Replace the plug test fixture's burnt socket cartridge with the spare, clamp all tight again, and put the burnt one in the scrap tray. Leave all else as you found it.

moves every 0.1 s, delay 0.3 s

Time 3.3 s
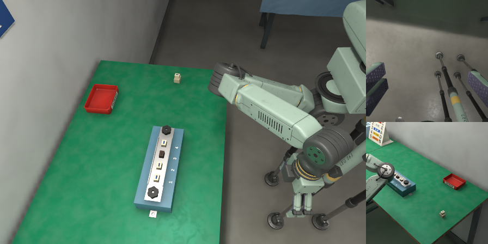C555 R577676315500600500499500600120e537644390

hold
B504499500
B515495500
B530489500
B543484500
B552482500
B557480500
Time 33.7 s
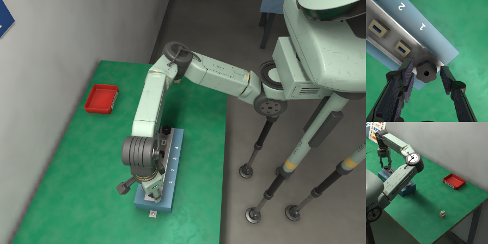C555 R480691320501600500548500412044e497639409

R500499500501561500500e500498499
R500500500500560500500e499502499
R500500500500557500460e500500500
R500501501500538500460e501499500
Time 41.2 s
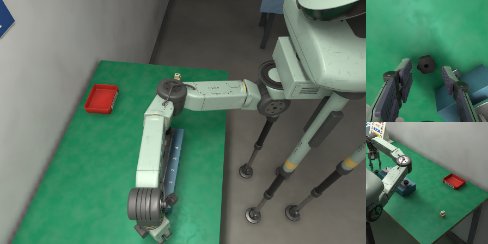C555 R484700294500600500434500575050e494654383

R502483525500557499500
R502491528500558499500
R502495530501558500500
R502498534501559500500
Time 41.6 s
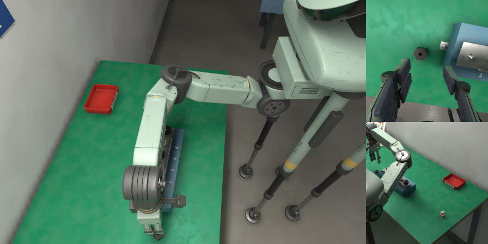C555 R484683300499600500506500600056e497642387

R502499536500558499500e503494536
R501500537500558499500e503499537
R500501537500559500500e501504536
R501500536500558500500e505500535
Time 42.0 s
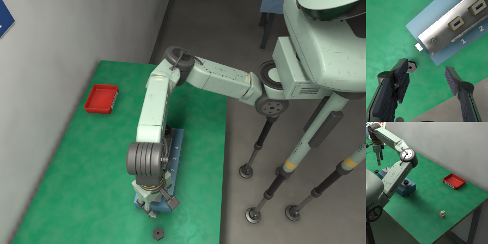C555 R485680312499600500578500562060e498635400

R501500537500559499500e507500535
R501499538500559499500e510499535
R502498537500558499500e510502534
R502499537501558500500e512500533
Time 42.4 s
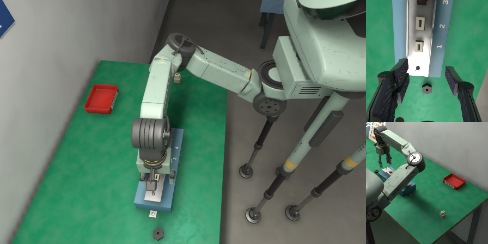C555 R486680328499600500599501484060e500635416

R502499537501559500500e515497533
R502499536500557499500e515499531
R502500536500558499500e517500532
R501501537501558499500e517503531
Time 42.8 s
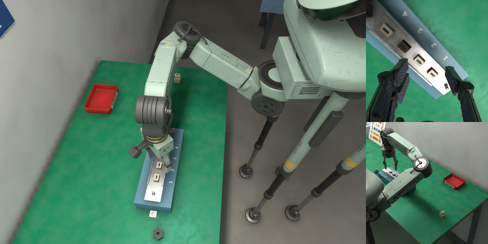C555 R486680343500600500553500415060e504635431

R501500536501558500500e521497529
R501500537500558500500e521501530
R502500538500558500500e524498529
R501501537500557499500e529492526
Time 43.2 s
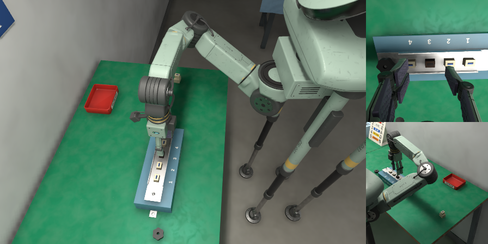C555 R487680359500600500473500404060e511635444

R501500533501552499500e523498522
R501500521501532499500e510506513
R500500508500512500500e501505505
hold
